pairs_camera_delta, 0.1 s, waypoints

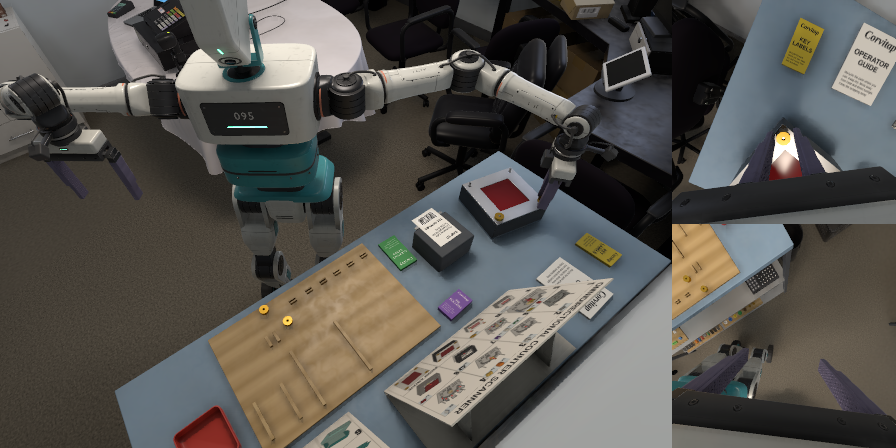R -532 -74 910, 7 62 78, -99 -3 11, 128. L 576 -69 1080, 8 63 78, -34 75 -57, 35. Base. Camera 930, -7 -62 -78

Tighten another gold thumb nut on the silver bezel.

R: position x=+0 y=+0 z=+0 rotation rx=+0.1 ry=-0.1 rz=-0.5 | L: position x=+0 y=-1 z=-1 rotation rx=-1.7 ry=-14.5 rz=-18.1 grip=-3
